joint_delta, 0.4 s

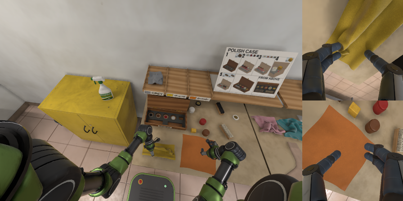R joints 36 -12 103 26 -106 10, 399 -345 934, 50 0 -86, 55 -77 32, 51, tips 0 -34 145, 12 33 147, -12 33 147. L joints -21 -1 77 31 -100 51, 354 58 834, 2 0 -100, -85 -53 -2, 50, tips 0 34 145, 12 -33 147, -12 -33 147. Torso joints 814. Base. Camera 105 10 1811, 59 9 -80, 14 -99 0

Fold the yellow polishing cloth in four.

R500500500500500500501t500500500i500501500m500500500 L497519442498526481501t500500500i500501500m500500500 B500500500
